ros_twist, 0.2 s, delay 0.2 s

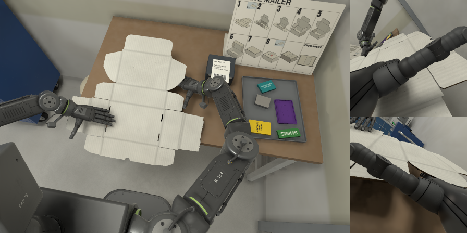R 620 -172 805, 2 28 -96, 40 88 26, 81, tips 103 1 26, 22 127 72, 3 128 86, -15 122 82, -33 105 70. L 419 172 793, 1 -14 -99, -9 99 -14, 81, tips 103 -2 27, 23 -122 80, 3 -129 86, -14 -123 81, -33 -104 71. Base. Camera 124 -215 1652, 41 6 -91, 17 -98 1

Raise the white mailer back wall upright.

right_twist: {linear: {x: 0.000, y: 0.000, z: 0.000}, angular: {x: 0.00, y: 0.00, z: 0.00}}
right_gripper: {position: 0.081}
right_thumb: {thumb_x: 0.000, thumb_y: 0.000, thumb_z: 0.000}
right_index: {index_x: 0.000, index_y: -0.033, index_z: 0.027}
right_middle: {middle_x: 0.000, middle_y: 0.000, middle_z: 0.000}
right_ring: {ring_x: 0.000, ring_y: 0.000, ring_z: 0.000}
right_little: {little_x: 0.000, little_y: 0.000, little_z: 0.000}
left_twist: {linear: {x: -0.001, y: -0.005, z: -0.058}, angular: {x: 0.00, y: 0.00, z: 0.00}}
left_gripper: {position: 0.081}
left_thumb: {thumb_x: 0.000, thumb_y: 0.000, thumb_z: 0.000}
left_index: {index_x: 0.000, index_y: 0.000, index_z: 0.000}
left_middle: {middle_x: 0.003, middle_y: -0.028, middle_z: -0.039}
left_ring: {ring_x: -0.013, ring_y: -0.014, ring_z: -0.026}
left_little: {little_x: 0.000, little_y: 0.000, little_z: 0.000}
cmd_vel: {linear: {x: 0.000, y: 0.000}, angular: {z: 0.00}}
